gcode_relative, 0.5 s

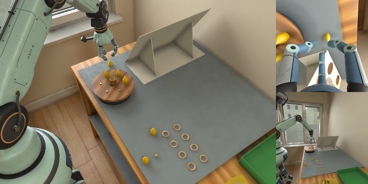R 466 373 106, 7 -3 -100, 78 62 4, 34, tips 0 -25 146, 22 13 146, -22 12 147. Base. Camera 144 -459 844, 33 56 -76, 85 -52 -1

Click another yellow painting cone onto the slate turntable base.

G91 G1 X11.7 Y15.0 Z-21.7 A1.1 B2.9 C0.1 S34.8
